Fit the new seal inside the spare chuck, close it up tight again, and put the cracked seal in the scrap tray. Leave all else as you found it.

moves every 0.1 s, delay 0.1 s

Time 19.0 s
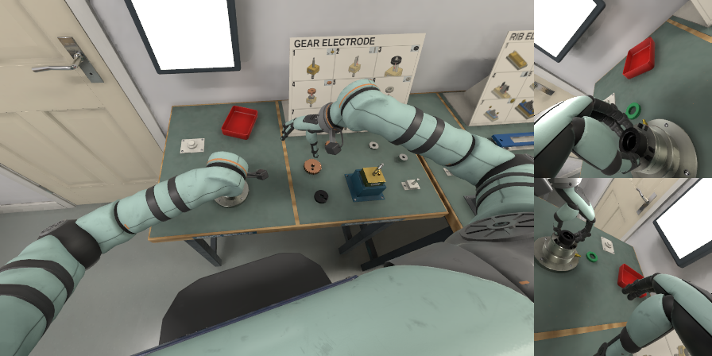C560 R525615342500600501421499561081t513490603i520589604m506589605e609582298 L476633326499600502544502410028t508482604i521442605m505441605e419598269 E483556

hold
hold
L498498500500502501500t503486497i498506499m500504499
L499498500500506501500t501494499i499503500m500502500
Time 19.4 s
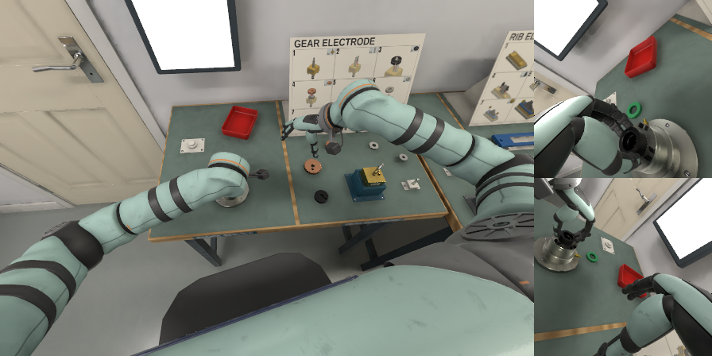C560 R525615342500600501421499561081t513490603i520589604m506589605e609582298 L476633326499600503545503411028t509482604i521442605m505441605e420599269 E483556

L499498500500525500500t499500500i500499500m500499500
L498498500500547500500t500501500m500499500e453463505
L498498499500556500500t500501500i500498500m500498500
L498498498499558499500t500501500i500498500m500497500
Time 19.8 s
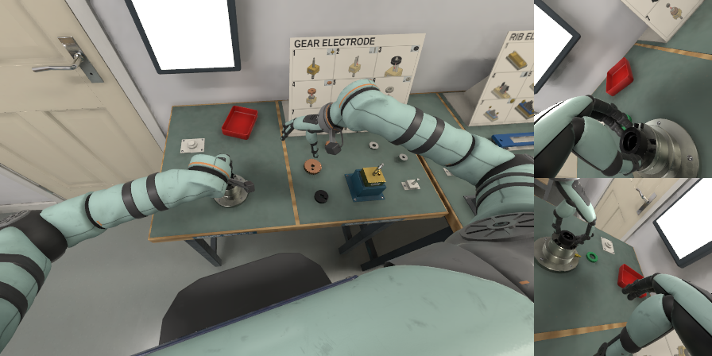C560 R525615342500600501421500561081t513490603i520589604m506589605e609582297 L476633326499600503499503400031t509484604i521441605m505440605e409591271 E483556

L499498498499558499500t500503500i500496500m500496500
L500498498499556498500t501504500i500494500m500496500e483454510
L500497498500552498500t503502500i499495500m500497500
L498497501500546499500i499496500m500498500
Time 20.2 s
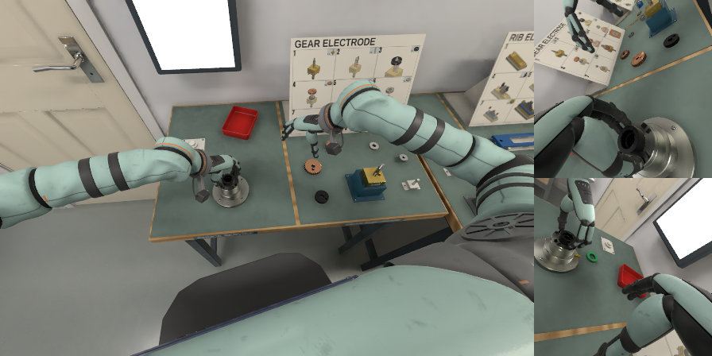C560 R525615342500600501421500561081t513490603i520589604m506589605e610582297 L476633324501600501418501442040t510487604i521434605m505436605e397569274 E483556

L498497502500545499500i499499500
L500497501500551498500t501500500i499501500
L501497499499556498500t501500500
L501497498499558499500i500501500
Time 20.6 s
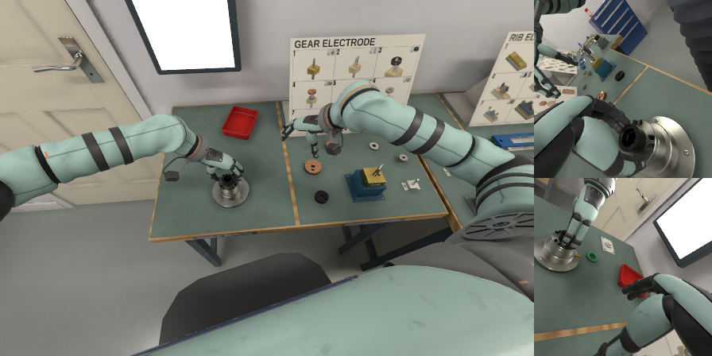C560 R525615342500600501421500561081t513490603i520589604m506589605e610582297 L475633325502600499401502513040t512487604i520434605m505435605e405570279 E483556

L501498499500558499500
L501498500500558499500
L501498499500558500500
L500498498500558501500
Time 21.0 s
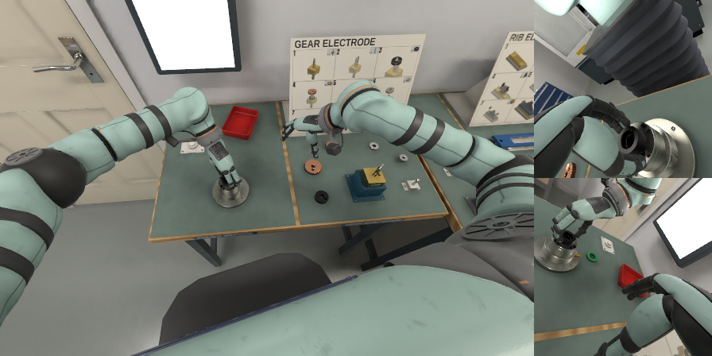C560 R525615341500600501421500561081t513490603i520589604m506589605e610582297 L475633325502600497447504585040t512487604i520434605m505435605e428571288 E483556

L500498498500557501500
L500498499501557501500
L500498499501553501500e534494501
L500498499500542501500
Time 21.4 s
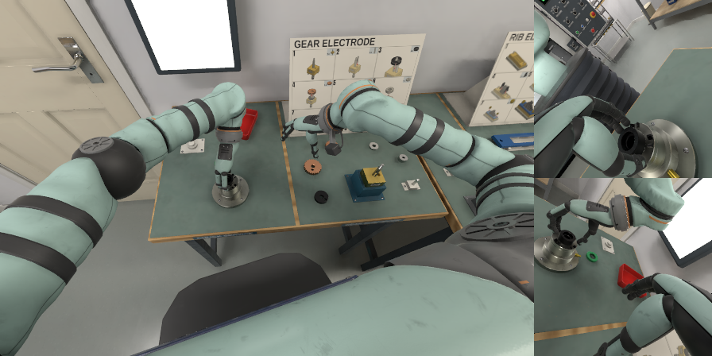C560 R525615341500600501421500561081t513490603i520589604m506589605e609582297 L475633326499600497527504596040t512487604i520434605m505435605e447569291 E483556

L499498499500528501500e510494501
L499499498500513500500
L499498499500504500500
hold
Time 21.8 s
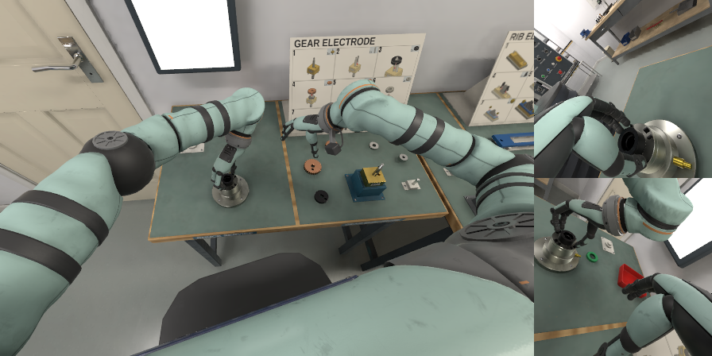C560 R525615341500600501421500561081t513490603i520589604m506589605e609582297 L475633326498600496551504586040t512487604i520434605m505435605e450567291 E483556

hold
L500498497501499500500t500495500i500505500m500504500
Lm500505500
L499499498500498500500i500505500
